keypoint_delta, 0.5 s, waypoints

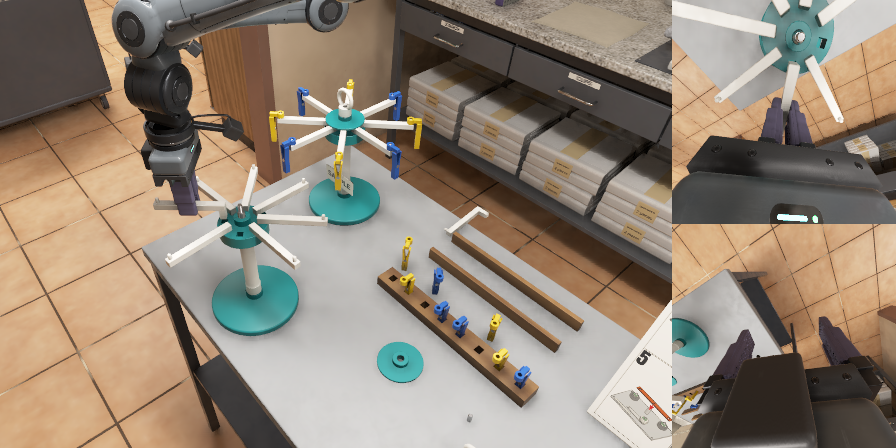R -371 570 962, -9 100 -3, -39 0 92, 94. L -238 551 642, 0 100 0, -2 0 -100, 11. Base. Camera 1594, 0 68 73, 100 0 0

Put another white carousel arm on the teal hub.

R501500500 L500508500500501510500501488 B500500500
